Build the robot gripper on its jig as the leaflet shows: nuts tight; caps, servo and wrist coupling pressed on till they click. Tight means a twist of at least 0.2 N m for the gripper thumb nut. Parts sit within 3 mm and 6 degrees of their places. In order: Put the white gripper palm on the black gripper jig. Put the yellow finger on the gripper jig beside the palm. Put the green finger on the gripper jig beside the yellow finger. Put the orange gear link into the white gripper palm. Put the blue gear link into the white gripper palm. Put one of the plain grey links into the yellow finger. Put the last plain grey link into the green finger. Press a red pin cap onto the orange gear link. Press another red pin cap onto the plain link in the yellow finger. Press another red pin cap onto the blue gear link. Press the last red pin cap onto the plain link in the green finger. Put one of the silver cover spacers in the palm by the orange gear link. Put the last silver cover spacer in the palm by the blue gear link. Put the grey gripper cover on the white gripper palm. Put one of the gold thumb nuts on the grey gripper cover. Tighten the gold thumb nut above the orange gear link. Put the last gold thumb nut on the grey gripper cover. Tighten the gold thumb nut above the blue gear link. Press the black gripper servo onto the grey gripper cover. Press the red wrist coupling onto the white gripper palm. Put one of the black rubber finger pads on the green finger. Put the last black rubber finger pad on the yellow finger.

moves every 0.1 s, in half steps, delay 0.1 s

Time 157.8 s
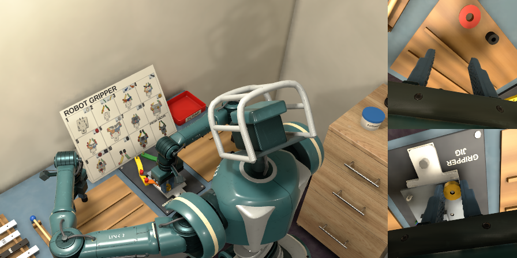C545 R489832511500600500419500441024e548778557 L415818483500600500530500595052e429764409

R499502499500568500500
R499502499500528500500
hold
hold
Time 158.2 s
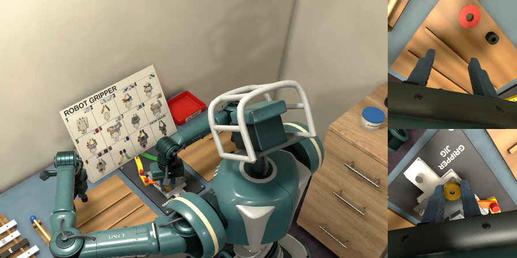C545 R489832511500600500403500477024e548781557 L415818483500600500530500595052e429764409

R499502499500532500500
R499502499500558500500
R499502499500548500500
hold
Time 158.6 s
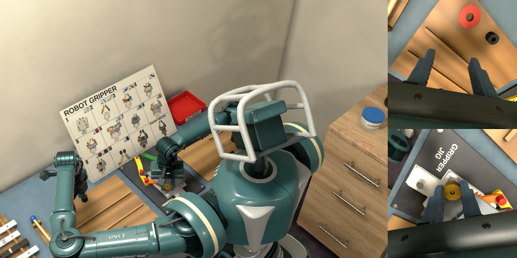C545 R489832511500600501400500501024e548782556 L415818483500600500530500595052e429764409

hold
hold
R500502500500504500515
R500502500500502500510
hold
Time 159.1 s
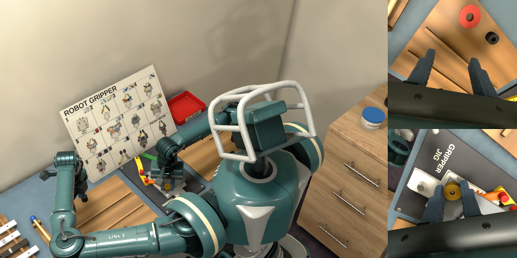C545 R489832511500600501400500505024e548782556 L415818483500600500530500595052e429764409

hold
R500490500
R500474500
R508452506500496500500
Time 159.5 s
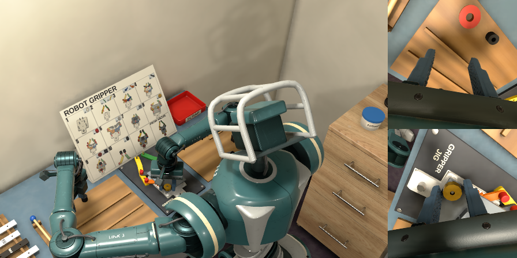C545 R489832511500600501400500505034e548782556 L415818483500600500530500595052e429764409

R522434515500488500500
R543438531500476500500e536460535
R563466550500462500500e566470547
R579490563499450499500
